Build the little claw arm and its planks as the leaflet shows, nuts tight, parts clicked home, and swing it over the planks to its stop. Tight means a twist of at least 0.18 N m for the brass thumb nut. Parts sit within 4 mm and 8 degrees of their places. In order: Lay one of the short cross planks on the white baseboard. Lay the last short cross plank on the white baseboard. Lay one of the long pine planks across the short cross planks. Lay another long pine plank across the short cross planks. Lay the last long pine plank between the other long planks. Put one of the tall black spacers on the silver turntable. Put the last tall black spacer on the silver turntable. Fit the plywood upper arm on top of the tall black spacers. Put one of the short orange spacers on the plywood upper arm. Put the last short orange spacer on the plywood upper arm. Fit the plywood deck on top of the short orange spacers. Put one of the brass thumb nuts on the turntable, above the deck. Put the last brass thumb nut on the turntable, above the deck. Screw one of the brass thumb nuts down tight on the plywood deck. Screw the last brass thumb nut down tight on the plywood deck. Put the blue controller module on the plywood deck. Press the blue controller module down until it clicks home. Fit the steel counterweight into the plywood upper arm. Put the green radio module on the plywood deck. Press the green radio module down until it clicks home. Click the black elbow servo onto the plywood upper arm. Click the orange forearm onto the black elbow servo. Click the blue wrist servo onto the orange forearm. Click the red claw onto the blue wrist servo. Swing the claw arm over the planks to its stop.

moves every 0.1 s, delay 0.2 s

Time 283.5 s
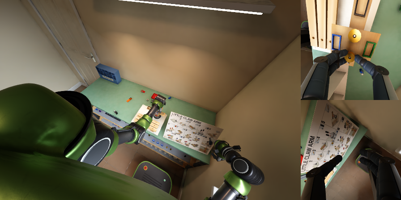C553 R596668283513597522521519404041t500470645i512528647m488529647e539655198 L525720385497600491536510593014t500516644i512484646m488484647e477649300

Lt500492498i500507498m500507498
Lt500501500i500501500m500501500
Lt500502500i500499500m500499500
Lt500503500i500497500m500498500
Lt500503499i500496499m500497499
L499500499t500504500i500495499m500495499
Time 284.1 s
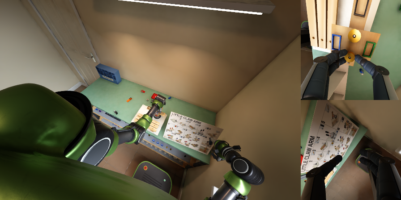C553 R596668283513597522521519404041t500470645i512528647m488529647e539655198 L525719385497600491536510593018t500518645i512483647m488482647e477649300

Lt500504501i500496500
hold
L499498498500493500500t500503501m500499500
L499495499500480500500
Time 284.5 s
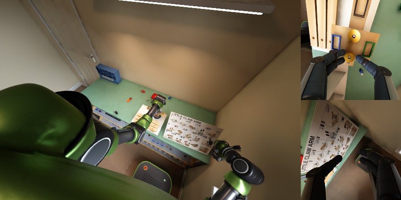C553 R596668283513597522521519404041t500470645i512528647m488529647e539655198 L525719385497600491536510593027t500522645i512478646m488477647e477649300

L499494499499464500500t500502500
L499495499499450500500
L498498499499440500500
L497499499499436500500
